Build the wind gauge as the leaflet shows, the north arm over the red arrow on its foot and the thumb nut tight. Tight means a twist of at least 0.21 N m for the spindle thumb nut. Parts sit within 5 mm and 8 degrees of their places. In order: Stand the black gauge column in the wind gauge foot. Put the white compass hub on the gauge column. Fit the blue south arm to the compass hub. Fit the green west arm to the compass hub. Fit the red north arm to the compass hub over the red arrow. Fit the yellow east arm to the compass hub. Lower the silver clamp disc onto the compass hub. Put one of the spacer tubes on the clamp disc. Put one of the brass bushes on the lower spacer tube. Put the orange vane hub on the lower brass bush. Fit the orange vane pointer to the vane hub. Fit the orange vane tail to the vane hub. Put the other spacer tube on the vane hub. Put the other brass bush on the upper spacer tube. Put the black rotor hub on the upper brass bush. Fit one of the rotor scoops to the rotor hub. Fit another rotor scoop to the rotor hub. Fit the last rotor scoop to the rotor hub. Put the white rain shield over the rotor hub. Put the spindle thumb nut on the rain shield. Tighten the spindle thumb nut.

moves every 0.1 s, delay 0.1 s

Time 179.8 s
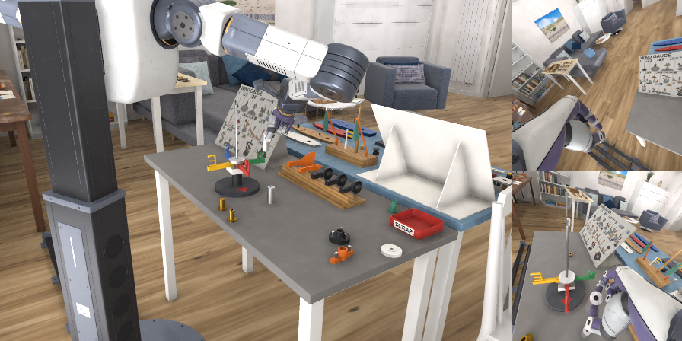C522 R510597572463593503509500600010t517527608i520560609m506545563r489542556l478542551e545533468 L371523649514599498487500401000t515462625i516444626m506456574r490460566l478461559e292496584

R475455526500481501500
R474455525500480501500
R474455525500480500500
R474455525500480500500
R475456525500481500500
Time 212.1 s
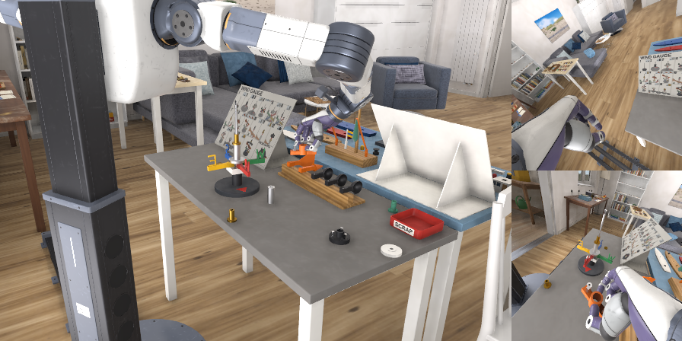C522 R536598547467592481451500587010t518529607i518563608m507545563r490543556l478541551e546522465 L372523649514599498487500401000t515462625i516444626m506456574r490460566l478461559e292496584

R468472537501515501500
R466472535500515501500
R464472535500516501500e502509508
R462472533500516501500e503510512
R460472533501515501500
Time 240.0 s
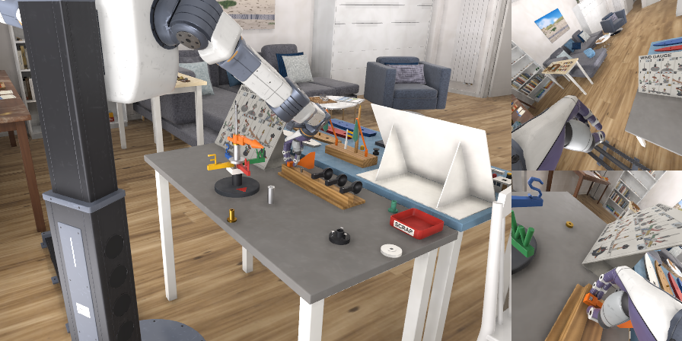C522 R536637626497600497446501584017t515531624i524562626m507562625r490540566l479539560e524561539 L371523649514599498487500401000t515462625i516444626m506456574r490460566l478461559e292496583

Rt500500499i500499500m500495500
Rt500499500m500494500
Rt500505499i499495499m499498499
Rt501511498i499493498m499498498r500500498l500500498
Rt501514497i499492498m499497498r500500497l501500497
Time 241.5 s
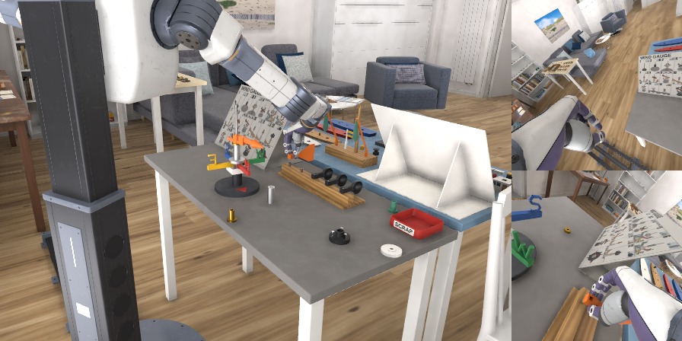C522 R537629626497600497446501584010t514533625i524559626m506557625r490541557l478541553e528559535 L372523649514599498487500401000t515462625i516444626m506456574r490460566l478461559e292496583

hold
hold
Rr500502499e504496500
Re508490500
Re510487500
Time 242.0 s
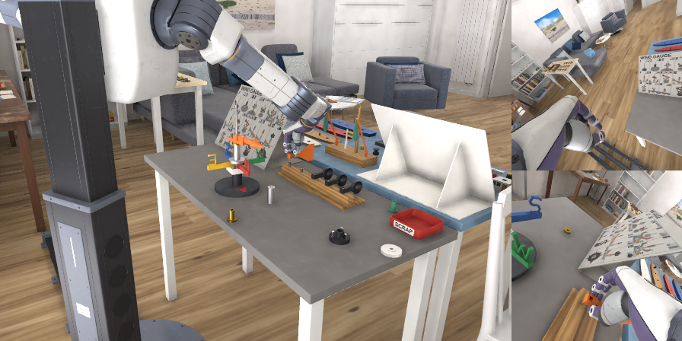C522 R537629626497600497446501584010t514533625i524559626m506557625r490543556l478542551e528559535 L371523649514599498487500401000t515462625i516444626m506456574r490460566l478461559e292496584

Re510486501
R500500500e509486502
Re509485503
Re508486503
Re507486504
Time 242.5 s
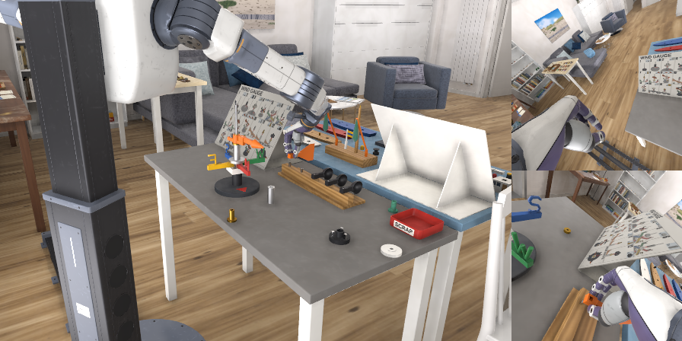C522 R537629626497600497446501584010t514533625i524559626m506557625r490543556l478542551e533552536 L371523649514599498487500401000t515462625i516444626m506456574r490460566l478461559e292496584

Re506486504
Re504488504
hold
hold
hold
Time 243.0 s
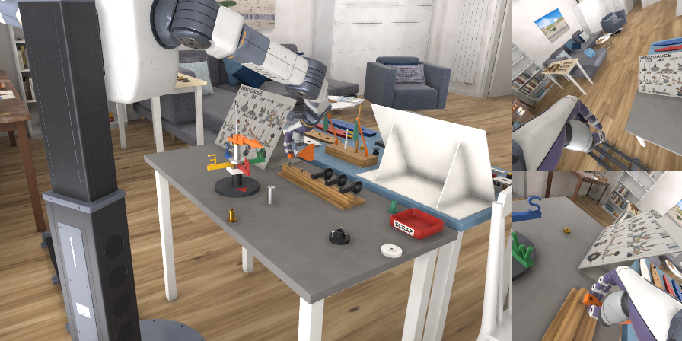C522 R537629626497600497446501584010t514533625i524559626m506557625r490543556l478542551e536546537 L372523649514599498487500401000t515462625i516444626m506456574r490460566l478461559e292496584

hold
R500487500
R500472501
R500457500t502512496
R499450498e519471486
R500445498e519466488
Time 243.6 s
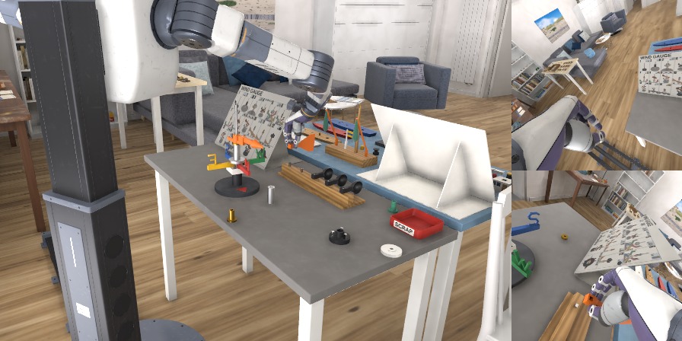C522 R537617626497600498446501584010t514533625i524559626m506557625r490543556l478542551e540541534 L372523649514599498487500401000t515462625i516444626m506456574r490460566l478461559e292496583

R500446499t502513496i499492497m500494497
R500447499t502515495i498491497
R501447500t502516495m499493496
R500446500m499493497
R498446501e506473496
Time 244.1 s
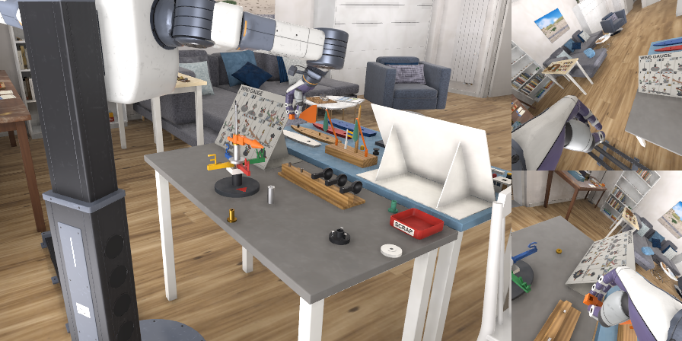C522 R537589625497600498446501584010t514533624i524559626m506557625r490543556l478542551e547526528 L372523649514599498487500401000t515462625i516444626m506456574r490460566l478461559e292496584

R498446501
R499448500
R501450500
R500454500
R500465500e500485501
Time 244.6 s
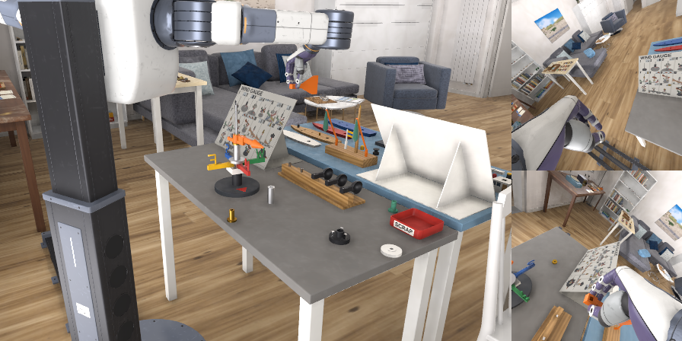C522 R536562625497600498446500584010t514533624i523559626m506557625r490543556l478542551e550514526 L371523649514599498487500401000t515462625i516444626m506456574r490460566l478461559e292496584

R501476500e500487500 Le500497499
R501489500
hold
hold
hold
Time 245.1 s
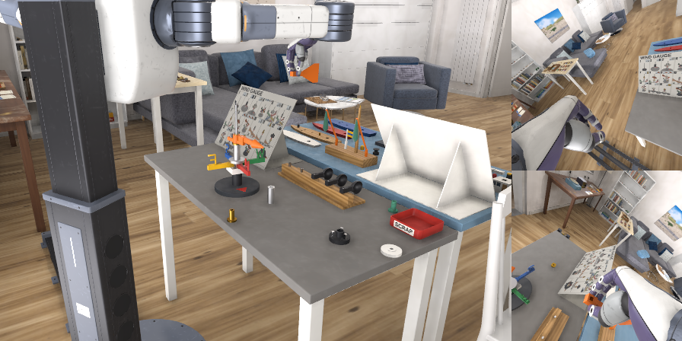C522 R536553625497600497446501584010t514533624i523559626m506557625r490543556l478542551e550509527 L372523649514599498487500401000t515462625i516444626m506456574r490460566l478461559e292495583

R500500500
B500499503
B499498513
B497496528
B496493543
B495490555
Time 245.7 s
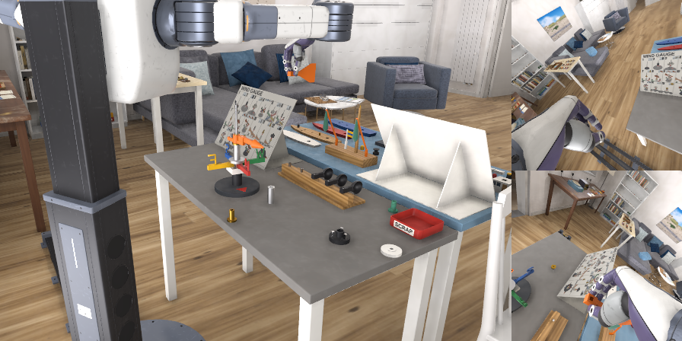C522 R533554629497600497443501582010t514533624i523559626m506557625r490543556l478542551e550509531 L367523647514599499491500400000t515462625i516444626m506456574r490460566l478461559e290495578

B493489565
B492489572
B491489576
B490489576
B490490573
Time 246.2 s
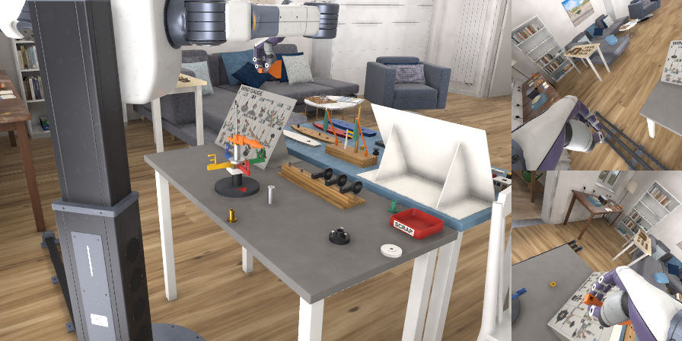C522 R505554649498600496425501567010t514533624i523559626m506557625r490543556l478542551e544509558 L340523627514599502514500401000t515462625i516444626m506456574r490460566l478461559e281495542

B490492567
B491494557
B493495546
B496496532
B498498517
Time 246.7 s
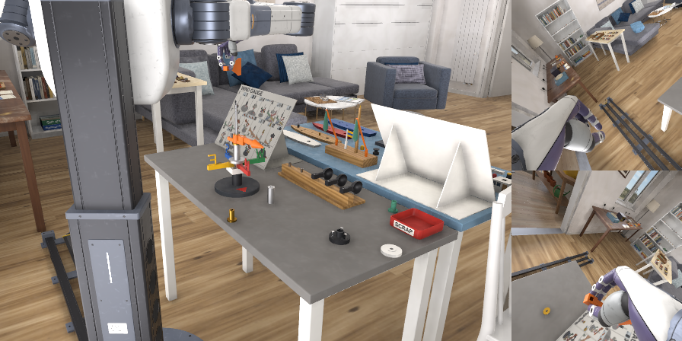C522 R473553659499600496412501548010t514533624i523559626m506557625r490543556l478542551e532509580 L317523601513599506536500407000t515462625i516444626m506456574r490460566l478461559e279495505

hold
hold
hold
hold
R500501498500499500500
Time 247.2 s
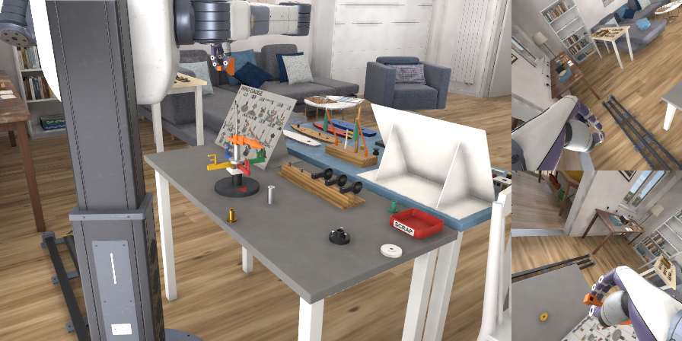C522 R469554661499600496411501545010t514533624i523559626m506557625r490543556l478542551e530509583 L314523598513599506539500408000t515462625i516444626m506456574r490460566l478461559e279495500

R502506488501493500500
R504513476501487500500
R506521463502480499500
R508526456502476499500
R509528453502474500500e518511480
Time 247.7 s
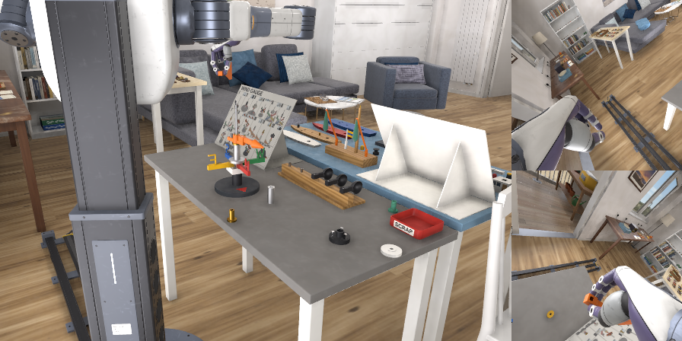C522 R470558652500600498405501530010t514533624i523559626m506557625r490543556l478542551e534512579 L314523598513599506539500408000t515462625i516444626m506456574r490460566l478461559e279495500

R509528453502473500500e516509481
R509527453502473500500e516509479
R509527453502473500500e513509482
R509526453501473500500
R510527454501473501500
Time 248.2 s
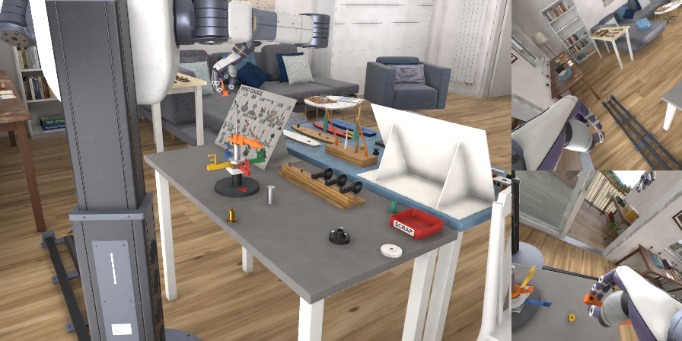C522 R475573628500600503401501483010t514533624i523559626m506557625r490543556l478542551e543517568 L314523598513599506539500408000t515462625i516444626m506456574r490460566l478461559e279495500

R510526455502474501500
R510527454502474501500
R508529458501477501500
R506531468500482501500
R503528481500489500500e500505498
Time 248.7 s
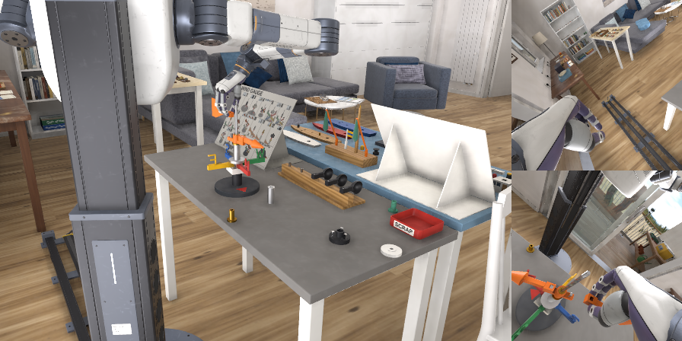C522 R479587605497600506419501441010t514533624i523559626m506557625r490543556l478542551e548521559 L314523598513599506539500408000t515462625i516444626m506456574r490460566l478461559e279495500

R500521492500495500500
R499512499
hold
hold
hold
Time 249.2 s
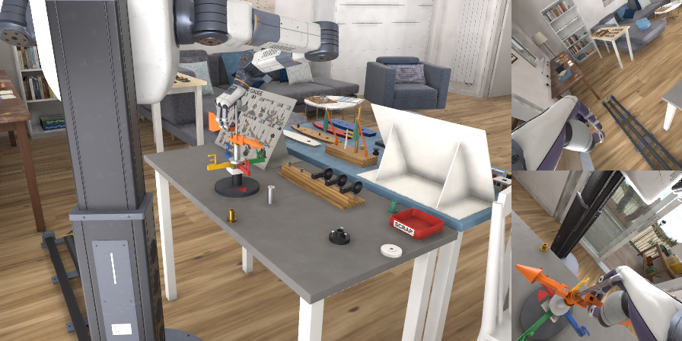C522 R480596600496600506426501433010t514533624i523559626m506557625r490543556l478542551e548524559 L314523598513599506539500408000t515462625i516444626m506456574r490460566l478461559e279495500

hold
hold
hold
R500502501498499501500
R499504501497498501500
R499504501497498501500
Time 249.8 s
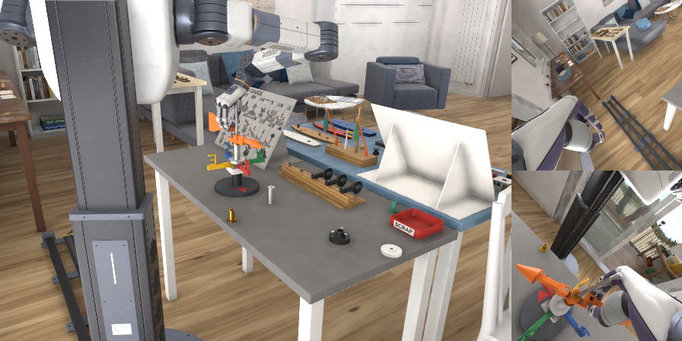C522 R480596600495600504426499433010t514533624i523559626m506557625r490543556l478542551e548524559 L314523598513599506539500408000t515462625i516444626m506456574r490460566l478461559e279495500

R499503501
R500503501
R500503500
R500504499
R500504500
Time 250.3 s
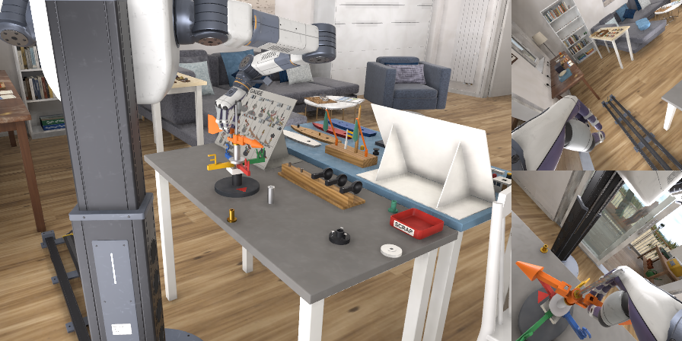C522 R479598600495600502427497432010t514533624i523559626m506557625r490543556l478542551e546525561 L314523598513599506539500408000t515462625i516444626m506456574r490460566l478461559e279495500

hold
hold
hold
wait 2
R500505499
R500510499
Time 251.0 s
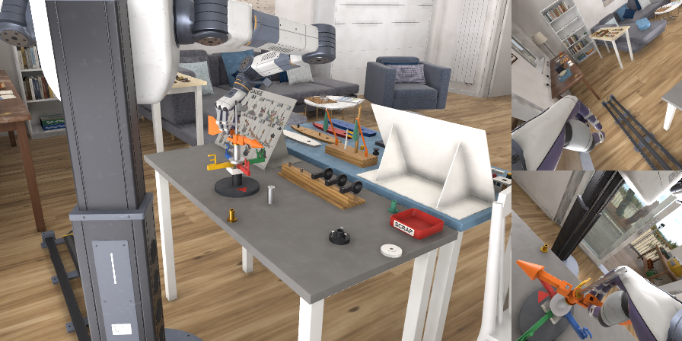C522 R479599600495600502427497432010t514533624i523559626m506557625r490543556l478542551e546525561 L314523598513599506539500408000t515462625i516444626m506456574r490460566l478461559e279495500

R500508500
hold
R500500500
hold
hold
